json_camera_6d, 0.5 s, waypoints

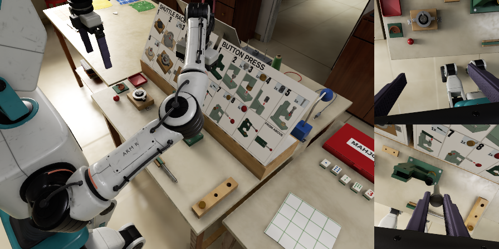R 30 -121 829, 0 66 75, 78 46 -41, 27. L -325 -249 870, 0 66 75, 67 56 -49, 128. Base. Camera 833, 0 -66 -75
{"right": {"position": [0.030, -0.121, 0.829], "rotation": [0.622, -0.589, 0.516, 0.783, 0.465, -0.413], "gripper": 0.027}, "left": {"position": [-0.325, -0.249, 0.870], "rotation": [0.738, -0.508, 0.444, 0.674, 0.556, -0.486], "gripper": 0.128}, "base": [0.000, 0.000, 0.000]}

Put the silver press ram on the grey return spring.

{"right": {"position": [0.015, -0.132, 0.843], "rotation": [0.621, -0.592, 0.513, 0.783, 0.466, -0.411], "gripper": 0.000}, "left": {"position": [-0.325, -0.249, 0.870], "rotation": [0.738, -0.508, 0.444, 0.674, 0.555, -0.487], "gripper": 0.128}, "base": [0.000, 0.000, 0.000]}
